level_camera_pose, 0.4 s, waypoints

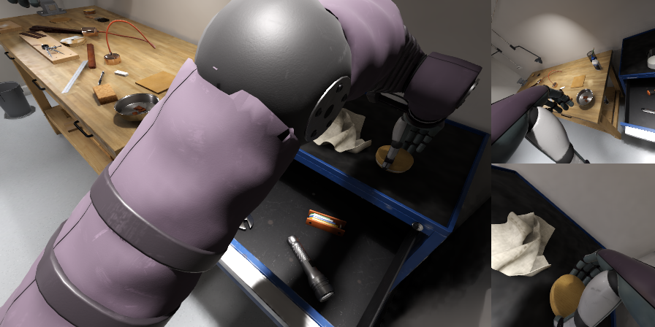R 359 391 459, 0 100 0, 64 0 77, 72, tips 16 0 140, 21 86 141, 3 88 140, -13 83 136, -28 84 121. L -345 90 413, 0 100 0, 3 0 -100, 114, tips 15 24 137, 21 -109 141, 4 -109 141, -13 -110 136, -28 -111 118. Camera 1397, 1 68 73, 100 -2 0
R590598365500600500564500577072t500500500i500500500m500500500r500500500l500500500 L414522353500600500503500400114t500500500i500500500m500500500r500500500l500500500

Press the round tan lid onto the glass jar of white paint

R575580375500600500564500577057t501530498i499483498m500489498r500496499
